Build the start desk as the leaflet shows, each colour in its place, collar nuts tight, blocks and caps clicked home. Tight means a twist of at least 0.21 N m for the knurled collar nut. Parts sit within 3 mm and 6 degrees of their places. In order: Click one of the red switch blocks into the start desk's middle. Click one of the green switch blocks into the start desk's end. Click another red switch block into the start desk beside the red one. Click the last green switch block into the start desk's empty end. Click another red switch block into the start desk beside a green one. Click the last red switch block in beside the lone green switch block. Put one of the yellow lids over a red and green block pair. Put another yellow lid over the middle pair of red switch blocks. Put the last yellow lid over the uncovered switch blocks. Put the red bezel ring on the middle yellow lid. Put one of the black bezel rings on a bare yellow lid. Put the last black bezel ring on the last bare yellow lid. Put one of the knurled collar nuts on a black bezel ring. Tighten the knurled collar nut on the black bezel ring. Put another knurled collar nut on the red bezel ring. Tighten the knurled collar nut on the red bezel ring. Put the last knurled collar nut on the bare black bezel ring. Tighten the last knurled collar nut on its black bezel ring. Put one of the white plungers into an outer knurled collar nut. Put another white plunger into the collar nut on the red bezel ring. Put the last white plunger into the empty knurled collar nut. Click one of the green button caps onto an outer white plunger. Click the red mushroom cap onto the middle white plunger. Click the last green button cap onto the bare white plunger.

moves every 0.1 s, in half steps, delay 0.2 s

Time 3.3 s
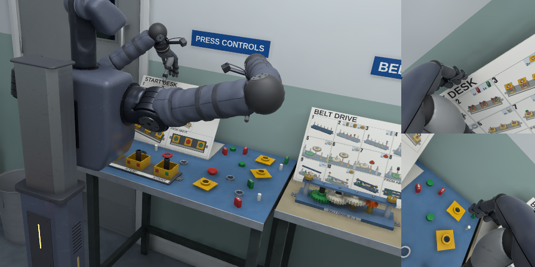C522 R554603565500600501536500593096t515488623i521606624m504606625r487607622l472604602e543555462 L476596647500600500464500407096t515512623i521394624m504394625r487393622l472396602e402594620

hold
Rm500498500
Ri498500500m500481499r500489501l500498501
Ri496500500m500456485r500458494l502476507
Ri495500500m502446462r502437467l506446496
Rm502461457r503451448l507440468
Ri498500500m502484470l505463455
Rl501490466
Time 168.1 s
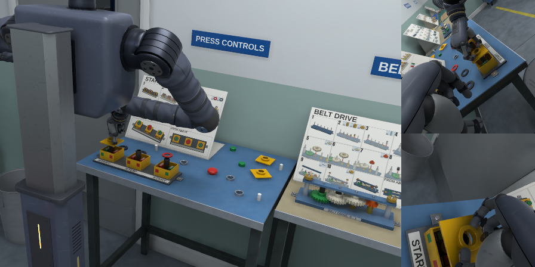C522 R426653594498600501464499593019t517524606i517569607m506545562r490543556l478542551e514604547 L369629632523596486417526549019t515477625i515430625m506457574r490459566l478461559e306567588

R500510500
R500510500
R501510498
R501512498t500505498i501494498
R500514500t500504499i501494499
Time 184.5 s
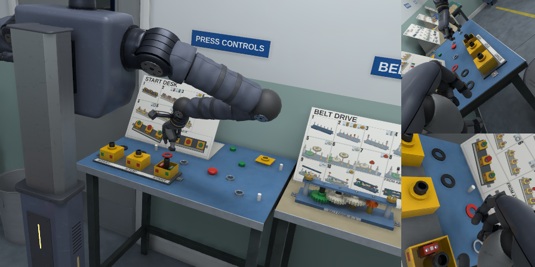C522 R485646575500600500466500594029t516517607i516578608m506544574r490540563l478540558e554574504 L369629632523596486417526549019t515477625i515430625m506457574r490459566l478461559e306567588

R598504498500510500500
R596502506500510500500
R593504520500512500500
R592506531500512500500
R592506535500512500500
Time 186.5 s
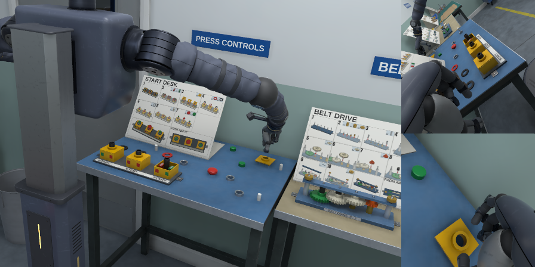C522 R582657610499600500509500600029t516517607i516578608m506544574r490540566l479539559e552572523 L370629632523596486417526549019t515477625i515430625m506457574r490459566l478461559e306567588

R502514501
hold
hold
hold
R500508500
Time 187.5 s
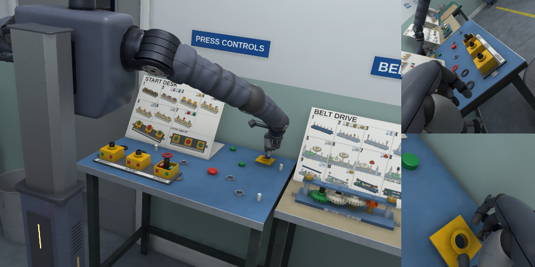C522 R585665613500600501510500600029t516517607i516578608m506544574r490540566l479539559e546580531 L369629632523596486417526549019t515477625i515430625m506457574r490459566l478461559e306567588

R500514500
R500512500
hold
hold
hold
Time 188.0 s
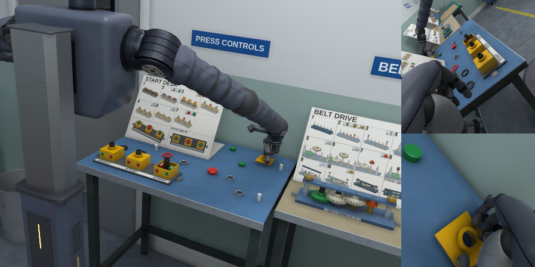C522 R585670613500600500510500600029t516517607i516578608m506544574r490540566l479539559e542584535 L369629632523596486417526549019t515477625i515430625m506457574r490459566l478461559e306567588

Rt501505500i501495500
hold
Ri501495500
Rt500503500i500495500
Ri500495500
Rt499497499i500495500
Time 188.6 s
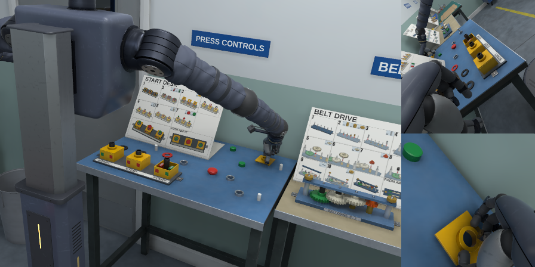C522 R585670613500600500510500600023t517521607i517573607m506544574r490540566l479539559e542584536 L369629632523596486417526549019t515477625i515430625m506457574r490459566l478461559e306567588

Rt500499499i500498499
Rt500506498i501495498m500500498r500500498l500500498
Rt501512497i501492496m500500497r500500497
Rt501512497i501491496m500500497r500500497l501500497
Rt502513497i502488496m500500497r500500497
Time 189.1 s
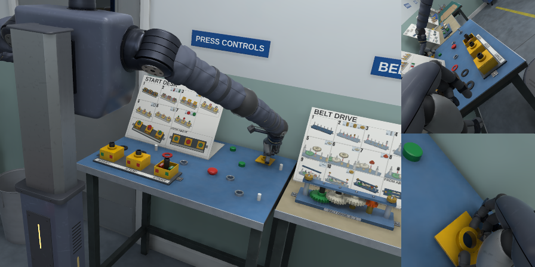C522 R585670613500600500510500600020t516521606i517568607m506544573r490540565l479539559e542584536 L369629632523596486417526549019t515477625i515430625m506457574r490459566l478461559e306567588

Rt502513496m500500497r500500497l501501498
Rm500500497r500500497l500500498
R500498500i502487495m500500497r500500497l500500498
R498496499
R500490500m500500497r500501497l500501498
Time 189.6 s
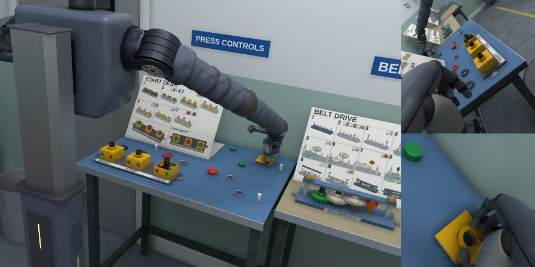C522 R585670613500600500510500600018t516523607i517568608m506544568r490540560l479540555e542584536 L369629632523596486417526549019t515477625i515430625m506457574r490459566l478461559e306567588

R501484498
R500480500
R500478500m500501498r500501499l500501499
R503476499e519476485
R501476498 Le501494503
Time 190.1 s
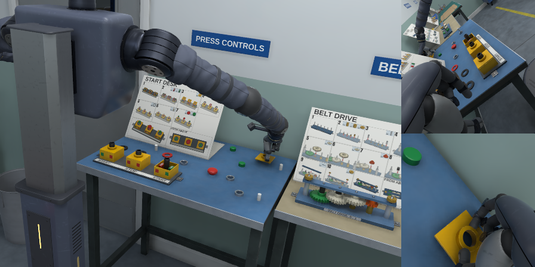C522 R585667613500600500510500599018t517523607i517568608m506544564r490541557l479541552e544581533 L369629632523596486417526549019t515477625i515430625m506457574r490459566l478461559e306567588

R501482498r499501499l500500499
hold
R498500499
hold
hold
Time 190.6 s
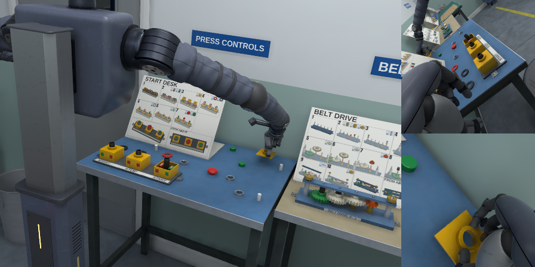C522 R585662613500600500510500600019t517523607i517568608m506545563r490542556l478542551e547577530 L369629632523596486417526549019t515477625i515430625m506457574r490459566l478461559e306567588

R490488490
R474476477
R461464463
R447460454
R436462450
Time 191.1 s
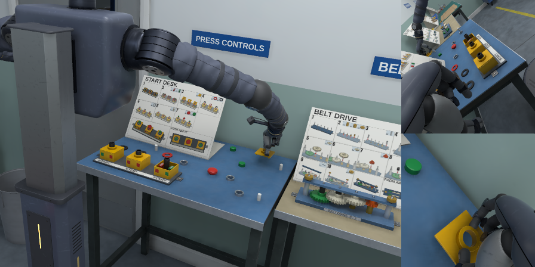C522 R582660611500600500510500599019t517523607i517568608m506545563r490542556l478542551e551573525 L370629632523596486417526549019t515477625i515430625m506457574r490459566l478461559e306567588

R427468450
R422476452
R417482451
R413488454
R413490456
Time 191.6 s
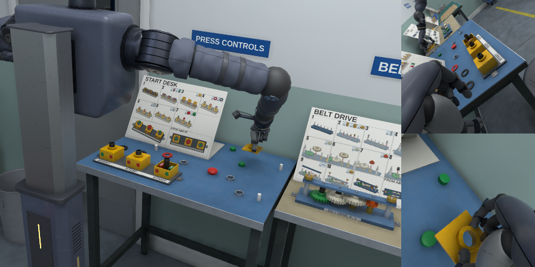C522 R565651597501600501510499600019t517523607i517568608m506545563r490542556l478542551e558559507 L369629632523596486417526549019t515477625i515430625m506457574r490459566l478461559e306567588

R413492456
R413494456
R415494455
R417492456
R413492463500498500500
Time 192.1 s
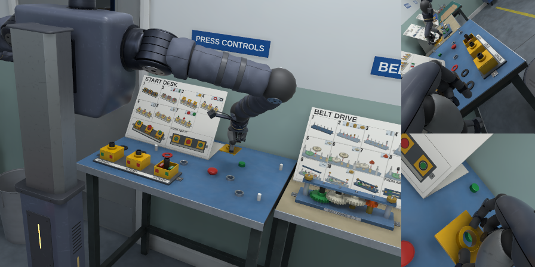C522 R541648585500600501510499599019t517523607i517568608m506545563r490542556l478542551e558558494 L369629632523596486417526549019t515477625i515430625m506457574r490459566l478461559e306567588

R408494469
R406498473500496500500
R406502473500494500500
R408504474500494500500e496532525
R409502475500496500500
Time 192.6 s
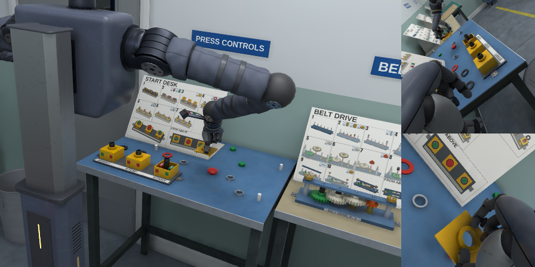C522 R516646575501600501508499600019t517523607i517568608m506545563r490542556l478542551e557561492 L369629632523596486417526549019t515477625i515430625m506457574r490459566l478461559e306567588

R418504479500496500500
R427510484
R440512489499498502500
R452514493
R463514496500498500500
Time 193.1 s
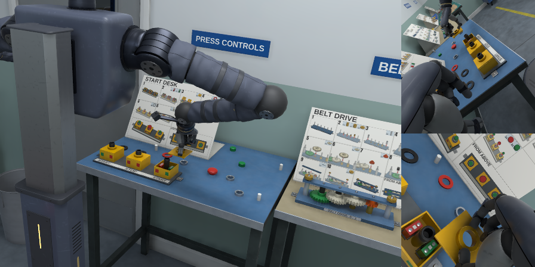C522 R493647568501600502505498600019t517523607i517568608m506545563r490542556l478542551e554572499 L369629632523596486417526549019t515477625i515430625m506457574r490459566l478461559e306567588

R474514498e491524522
R485514499
R491510500
R496506498
hold
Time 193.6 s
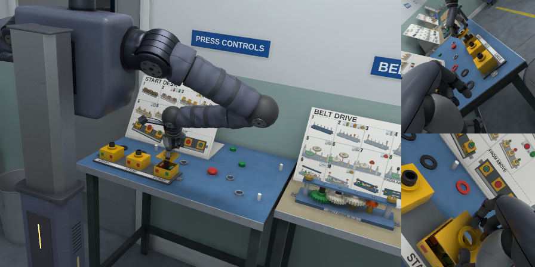C522 R484651567500600501503499600019t517523607i517568608m506545563r490542556l478542551e551580505 L369629632523596486417526549019t515477625i515430625m506457574r490459566l478461559e306567588

hold
hold
R499502502
R496504503
R496508503
R499510502
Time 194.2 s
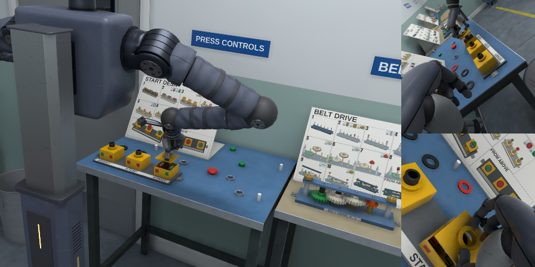C522 R483652567500600501503499600019t517523607i517568608m506545563r490542556l478542551e551581505 L369629632523596486417526549019t515477625i515430625m506457574r490459566l478461559e306567588

R500510500
R500510500
R500510500
R501512498
R500516500
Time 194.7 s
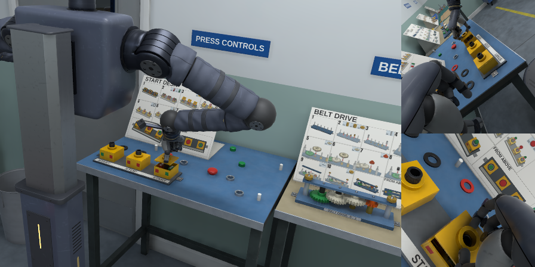C522 R483655568500600501503499600019t517523607i517568608m506545563r490542556l478542551e550583506 L369629632523596486417526549019t515477625i515430625m506457574r490459566l478461559e306567588

R499516502
R500514500
R500512500
R502512501
R502510501
